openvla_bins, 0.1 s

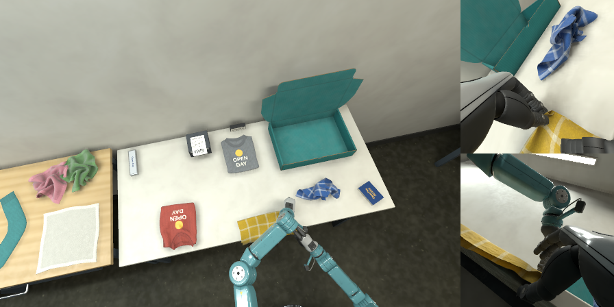R 294 368 1292, -63 -48 61, -26 -61 -75, 63, tips 15 8 124, 21 85 126, 4 86 125. L 285 279 1313, 5 42 90, -24 88 -40, 0, tips 14 -38 126, 21 -50 125, 5 -49 126. Base. Camera 1344, -5 -42 -90

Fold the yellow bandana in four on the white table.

128 129 126 128 128 128 165 128 128 128 128 128 128 128 128 128 128 128 128 128 128 128 0 128 128 128 128 128 128 128 128 128 128 128 128
